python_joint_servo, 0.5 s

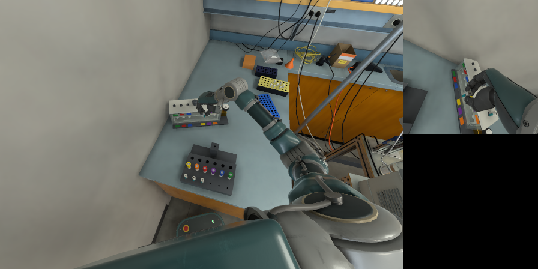R joints 31 37 -30 97 59 -66 -18, 573 -134 188, 5 4 -100, 69 72 7, 6, tips 15 36 124, 24 59 125, 7 56 125, -10 43 57, -22 41 52. Torso joints 911. Base. Head -13 58. Camera 121 -19 738, 52 -11 -85, -22 -98 0
arm.servo_j([0.549, 0.651, -0.528, 1.687, 1.029, -1.158, -0.313])
arm.gripper.move(0.006)
arm.move_thumb(0.015, 0.036, 0.124)
arm.move_index(0.024, 0.059, 0.125)
arm.move_middle(0.007, 0.056, 0.125)
arm.move_ring(-0.010, 0.043, 0.057)
arm.move_little(-0.022, 0.041, 0.052)
torso.move(0.911)
base.move(0.000, 0.000, 0.000)
head.move(-0.221, 1.012)

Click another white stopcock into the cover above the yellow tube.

arm.servo_j([0.891, 0.437, -0.571, 1.026, 1.179, -1.156, -0.762])
arm.gripper.move(0.000)
arm.move_thumb(0.014, 0.041, 0.122)
arm.move_index(0.023, 0.057, 0.124)
arm.move_middle(0.006, 0.053, 0.124)
arm.move_ring(-0.010, 0.043, 0.058)
arm.move_little(-0.022, 0.041, 0.053)
head.move(-0.222, 1.012)
